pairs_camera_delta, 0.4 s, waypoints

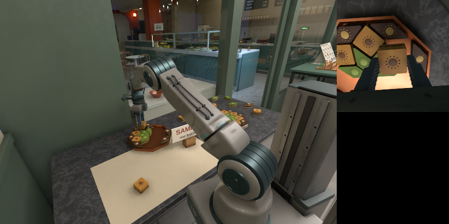R -161 56 973, 6 90 44, 16 -44 89, 44. Base. Camera 1415, -6 -90 -44

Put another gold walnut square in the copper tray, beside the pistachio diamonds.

position x=+4 y=+1 z=+13 rotation rx=+0.3 ry=+1.4 rz=+0.9 grip=-4 | base forward=+0 left=+0 turn_left=+0.0
